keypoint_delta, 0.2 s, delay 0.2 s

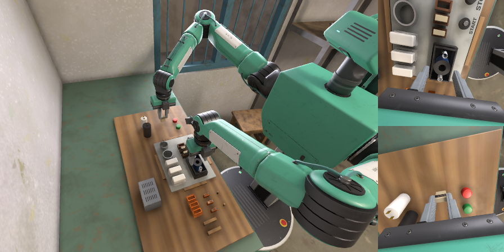R -61 667 707, 0 100 -1, 92 0 39, 23. L 104 635 434, 0 100 0, 92 0 39, 51. Base. Camera 725, 8 71 70, 99 -11 0

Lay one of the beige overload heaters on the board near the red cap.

R496498506504501505493501500 L500500504500500501500500501 B500500500
